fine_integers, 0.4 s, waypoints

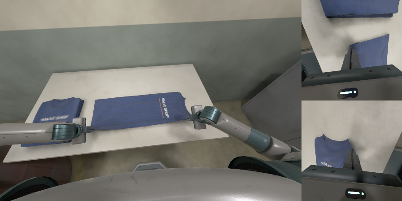R 439 -292 860, 39 2 -92, -92 -2 -39, 3. L 419 347 861, 39 2 -92, 92 2 39, 5. Base. Head -5 55. Camera 125 -6 1560, 57 -5 -82, -9 -100 0
43911,-29211,86047,-20234,19747,-3902,345,41948,34651,86068,19833,20325,4169,509,0,0,0,-886,9599

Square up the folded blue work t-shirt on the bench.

41739,-29368,84708,-20039,19563,-4187,345,39771,34550,84732,19633,20138,4433,347,-2,0,0,-908,9590
